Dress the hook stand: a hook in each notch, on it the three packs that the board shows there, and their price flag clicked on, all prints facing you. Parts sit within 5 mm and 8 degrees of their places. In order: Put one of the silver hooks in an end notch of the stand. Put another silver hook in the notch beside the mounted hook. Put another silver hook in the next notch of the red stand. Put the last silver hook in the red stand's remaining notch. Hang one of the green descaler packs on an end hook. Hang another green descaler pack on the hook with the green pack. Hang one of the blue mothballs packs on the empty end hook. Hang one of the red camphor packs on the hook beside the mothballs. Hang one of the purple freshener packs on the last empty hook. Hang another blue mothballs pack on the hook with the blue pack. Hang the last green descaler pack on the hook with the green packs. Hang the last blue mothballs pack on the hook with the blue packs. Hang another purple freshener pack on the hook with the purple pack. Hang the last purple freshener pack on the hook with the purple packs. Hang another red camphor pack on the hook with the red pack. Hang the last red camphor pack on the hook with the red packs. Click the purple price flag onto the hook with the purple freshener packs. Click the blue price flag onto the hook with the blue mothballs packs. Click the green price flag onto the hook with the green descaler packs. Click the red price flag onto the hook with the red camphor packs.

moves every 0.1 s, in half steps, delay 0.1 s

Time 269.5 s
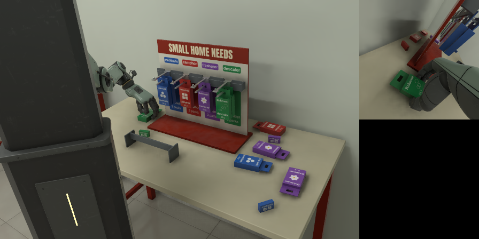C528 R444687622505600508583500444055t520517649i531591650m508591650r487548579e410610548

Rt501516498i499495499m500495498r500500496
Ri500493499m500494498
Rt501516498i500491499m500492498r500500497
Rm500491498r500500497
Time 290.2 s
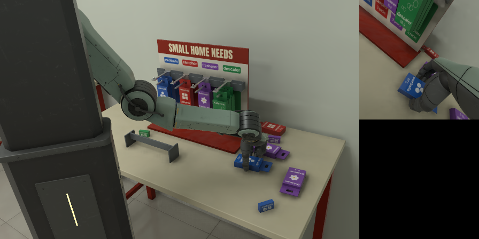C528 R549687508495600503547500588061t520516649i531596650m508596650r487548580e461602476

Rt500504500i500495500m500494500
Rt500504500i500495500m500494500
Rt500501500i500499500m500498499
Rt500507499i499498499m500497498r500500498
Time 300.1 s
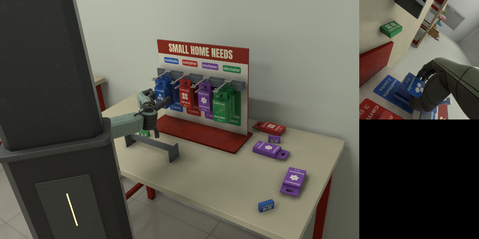C528 R465651588558506581418499558056t520517649i531592650m508592651r487551567e398617468

Ri500501500m500501500
Rt499496500i500504500m500504500
Rt499494500i500506500m500507500r500498505
Rt500496500m500506499r500499506
Rt500499500r500499506
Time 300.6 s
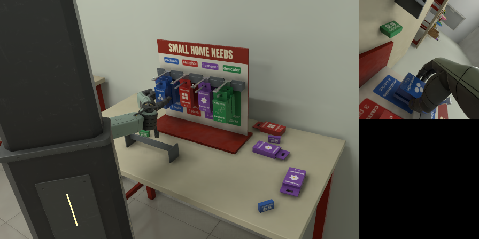C528 R465651588558506581418499558064t519513649i531596650m508596651r487551568e398617468

Rt500501500r500499507
Rr500499506
Rr500499504
Ri500501500
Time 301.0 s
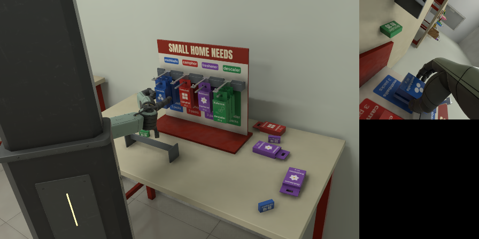C528 R465651588558506581418499558067t519512649i531598650m508599650r487549578e398617468

Rr500500501
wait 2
R494500492
R487500482
R481498472
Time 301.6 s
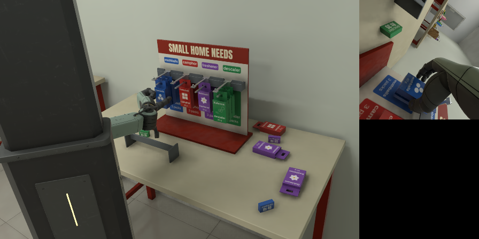C528 R465651587558506581418499558068t519513649i531599650m508600650r487549580e397617467

R477496462
R476494461
R475494464
R481496472
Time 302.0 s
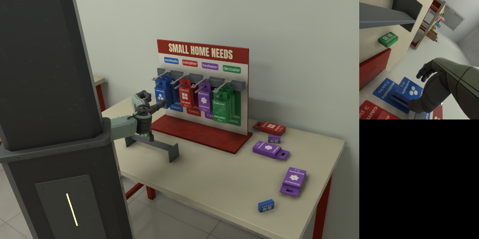C528 R460650580558506582418499558068t519513649i531599650m508600650r487549580e391615462

R486496478
hold
R498500497
hold
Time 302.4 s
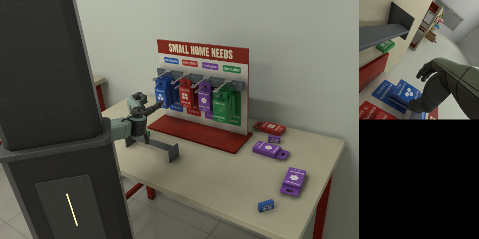C528 R457649575558506582418499558068t519513649i531599650m508600650r487549580e386614459

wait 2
R501500502
R501500504 B498500500
R499500506 B497500500
R499500506 B496500500
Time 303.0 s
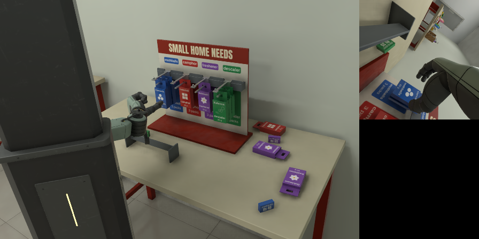C528 R457649575558506581418500558068t519513649i531599650m508600650r487549580e387614459

R499500508 B495500500
R497500512 B494500500
R497500512 B493500500
R498498514 B492500500
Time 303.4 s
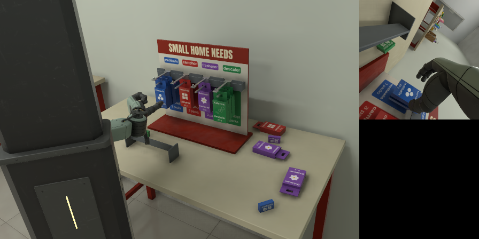C528 R457649575558506581418499558068t519513649i531599650m508600650r487549580e388614456

R496498515 B491500500
R496500518 B490500500
R496500521 B489500500
R497500522 B489500500
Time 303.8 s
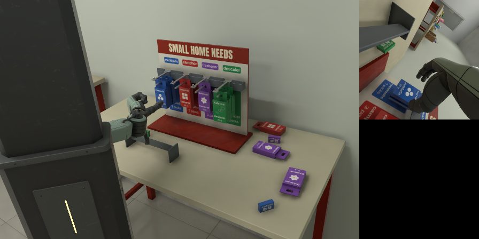C528 R457649575558506581419499558068t519513649i531599650m508600650r487549580e391615453

R495500524 B488500500
R494500525 B487500500
R494500525 B486500500
R495498526 B485500500
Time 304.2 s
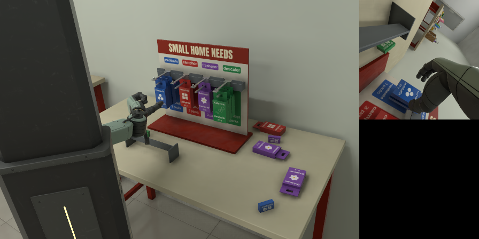C528 R457649575558506581419499558068t519513649i531599650m508600650r487549580e395615449

R495500526 B485500500
R493500528 B485500500
R496500531 B484500500
R494500532499498498500 B484500500
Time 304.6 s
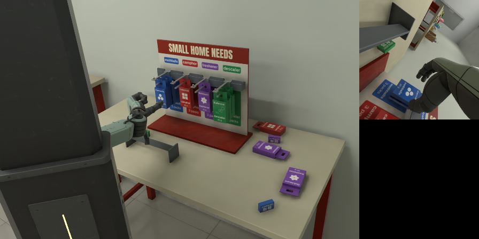C528 R457649574558506581419499558068t519513649i531599650m508600650r487549580e400616444

R494500529 B484500500
R493500530 B484500499
R493500530 B483500499
R494498532 B483500500
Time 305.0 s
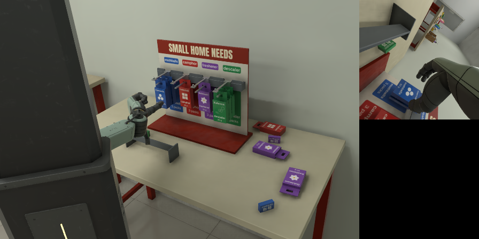C528 R457649574558505582418500558068t519513649i531599650m508600650r487549580e405617441

R494500532 B483500500
R494500529 B484500500
R494500529 B484500500
R493502530 B484500500
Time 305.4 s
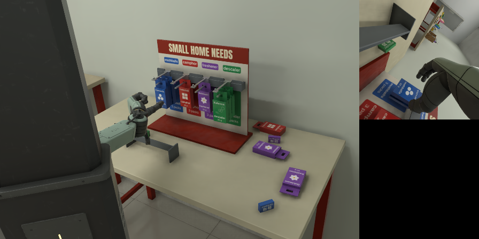C528 R457649574558505582418500558068t519513649i531599650m508600650r487549580e410617438

R493498530 B484500500
R493500528 B485500500
R496500528 B485500500
R496500528 B486500500
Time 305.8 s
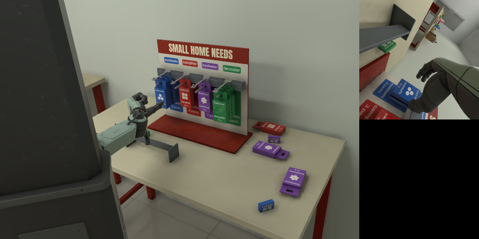C528 R457649573558505581418500558068t519513649i531599650m508600650r487549580e414617435

R494500525500500500500 B486500500
R495498524 B487500499
R494500522 B488500499
R496502521 B489500500
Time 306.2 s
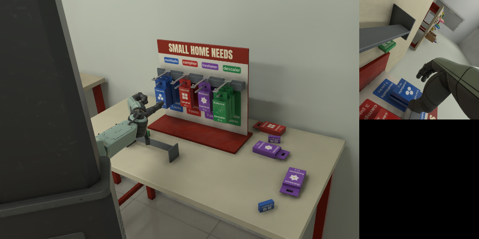C528 R458649573558505581419500558068t519513649i531599650m508600650r487549580e417617434

R498500521 B489500500
R497500520 B490500500
R495500516 B491500500
R496500515 B492500500
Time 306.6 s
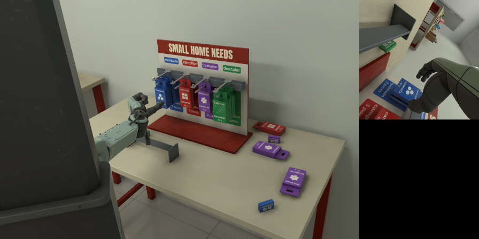C528 R458649573558505581418500558068t519513649i531599650m508600650r487549580e419617433

R497500512 B493500500
R497500510 B494500500
R499500508 B496500500
R500500507 B497500500
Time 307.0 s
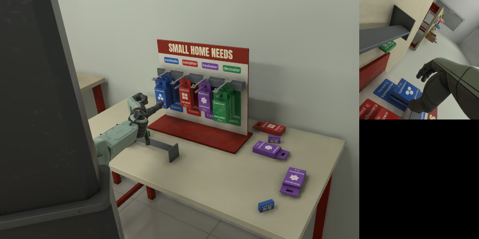C528 R458649573558505581418500558068t519513649i531599650m508600650r487549580e420617432

R499500506 B497500500
hold
R496500505
R493500508
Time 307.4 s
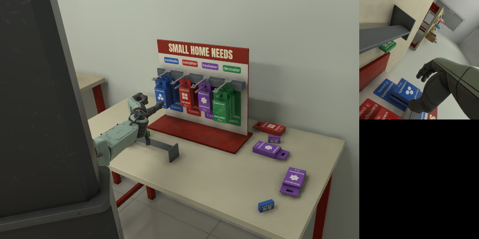C528 R458649573558505581418500558068t519513649i531599650m508600650r487549580e421617432

R493502510 B500500499
R496502508500498500500 B500500498
R497500502 B500500497
R496498501 B500500496
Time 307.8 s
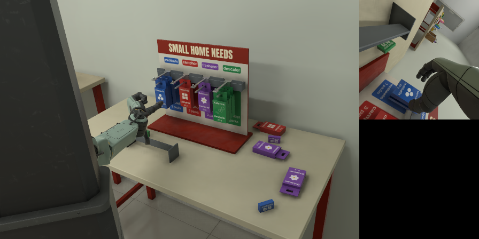C528 R457649575557505582418500558068t519513649i531599650m508600650r487549580e421617433

R494498502 B500500495
R493500500500498500500 B500500495
R488500501 B500500495
R487500502500498500500 B500500494
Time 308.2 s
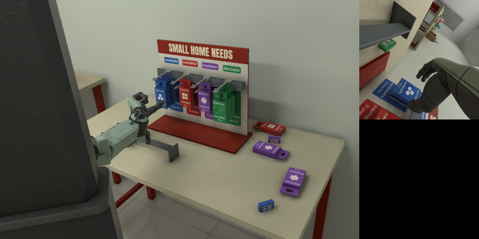C528 R458649574558505581419500558068t519513649i531599650m508600650r487549580e421617433

R487500502 B500500493
R487500502500498500500 B500500492
R484500502500496500500 B500500492
R482500503500496500500 B500500492
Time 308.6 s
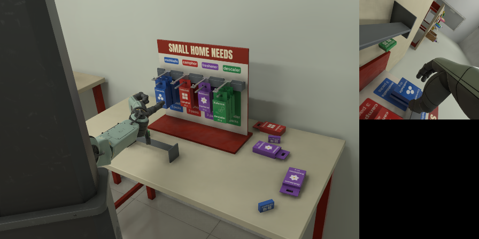C528 R459649574559505581419500559068t519513649i531599650m508600650r487549580e422617433

R481500504500496500500 B500500491
R479500506500496500500 B500500490
R478500504500496500500 B500500489
R476500505500496500500 B500500489
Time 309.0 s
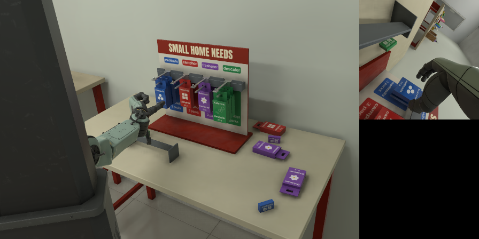C528 R459649574558505581419500559068t519513649i531599650m508600650r487549580e422617433

R475500504500496500500 B500500488
R474500505500496500500 B500500487
R472500506500494500500 B500500487
R470500507500494500500 B500500487
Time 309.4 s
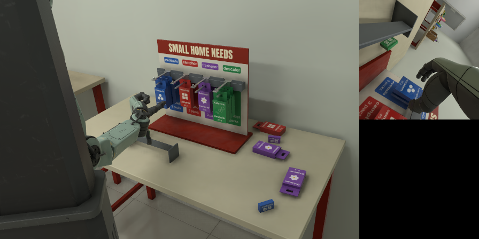C528 R460649574559505580419500559068t519513649i531599650m508600650r487549580e423617433

R468500507500494500500 B500500486
R466500505500494500500 B500500485
R466500505500494500500 B500500485
R465500506500494500500 B500500484
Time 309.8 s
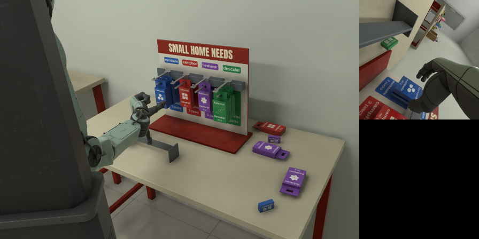C528 R460649574559505580419500559068t519513649i531599650m508600650r487549580e424617432

R463500508500494500500 B500500484
R462500509500492500500 B500500483
R462500509500492500500 B500500483
R459500508500492500500 B500500482
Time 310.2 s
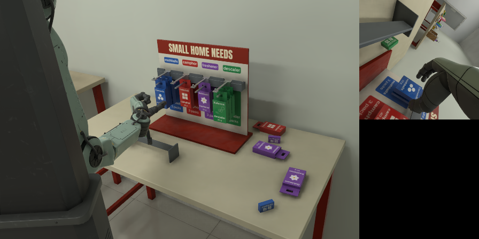C528 R460649574559505580420500559068t519513649i531599650m508600650r487549580e425617432

R459500508500492500500 B500500482
R457500510500492500500 B500500481
R456500508500492500500 B500500481
R456500508500492500500 B500500480
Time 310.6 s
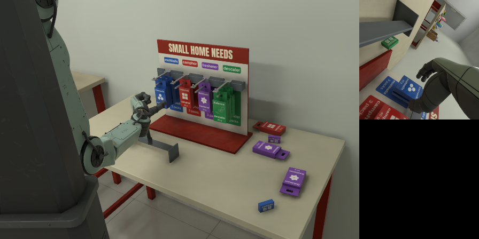C528 R461649574559505580420500560068t519513649i531599650m508600650r487549580e425617432

R454500509501492502500 B500500480
R453500510501492502500 B500500480
R453500510500492500500 B500500479
R450500510500490500500 B500500478
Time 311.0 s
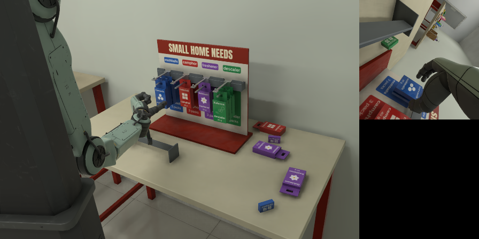C528 R461649574560505580420500560068t519513649i531599650m508600650r487549580e426617432

R450500510500490500500 B500500478
R450500510500490500500 B500500479
R446500511500490500500 B500500478
R446500511500490500500 B500500477
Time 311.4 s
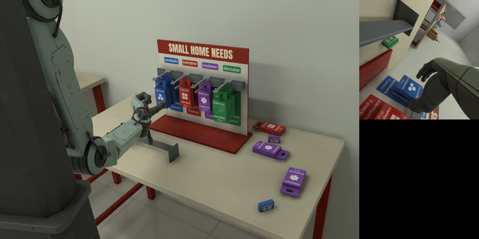C528 R461649574560505580420500560068t519513649i531599650m508600650r487549580e427617431

R447500509500490500500 B500500477
R447500509500490500500 B500500477
R446500511500490500500 B500500477
R444500512500490500500 B500500477
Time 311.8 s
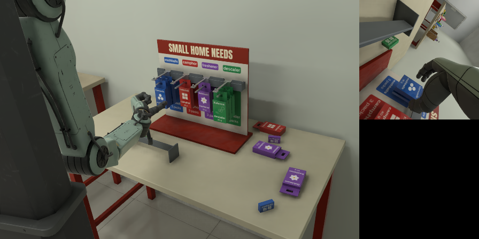C528 R461649573560505580420500560068t519513649i531599650m508600650r487549580e429617431

R444500512500490500500 B500500476
R444500512500490500500 B500500476
R444500512500488500500 B500500476
R441500511500488500500 B500500476
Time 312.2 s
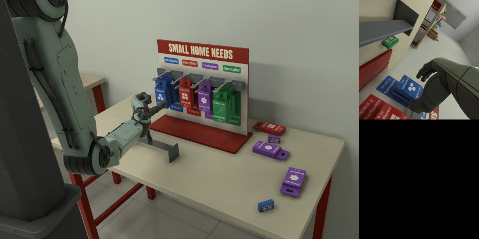C528 R461649574560505580420500560068t519513649i531599650m508600650r487549580e430617430

R441500511500490500500 B500500475
R441500511500490500500 B500500475
R441500511500490500500 B500500475
R441500511500488500500 B500500476
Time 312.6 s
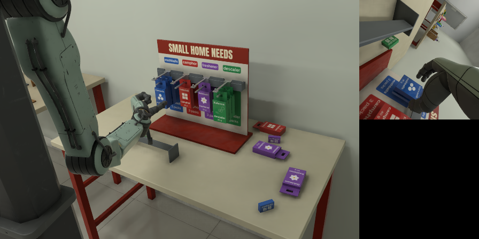C528 R461649574560505580420500560068t519513649i531599650m508600650r487549580e431617430

R440500513500488500500 B500500475
R440502513501488502500 B500500475
R440502510501488502500 B500500475
R440500510500490500500 B500500475
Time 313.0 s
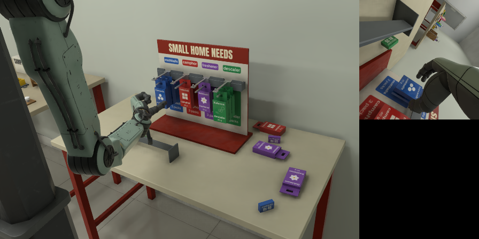C528 R461649574559505580420500560068t519513649i531599650m508600650r487549580e432617430

R440500513500490500500 B500500475
R440500513500488500500 B500500475
R440502510498488501500 B500500475
R440502510498490501500 B500500476
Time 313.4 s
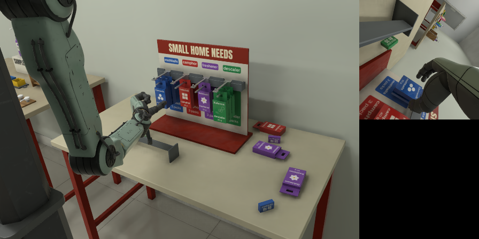C528 R461649574559505580420500560068t519513649i531599650m508600650r487549580e434617430

R440500513500490500500 B500500476
R440500513500488500500 B500500475
R441502511500488500500 B500500475
R441502511500488500500 B500500476
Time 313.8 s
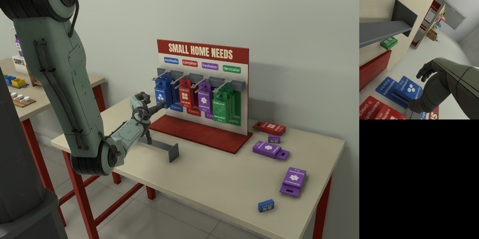C528 R460649574559506580420500560068t519513649i531599650m508600650r487549580e435617429

R441500511500490500500 B500500476
R440500510500490500500 B500500476
R441500511500488500500 B500500476
R443500510500488500500 B500500477
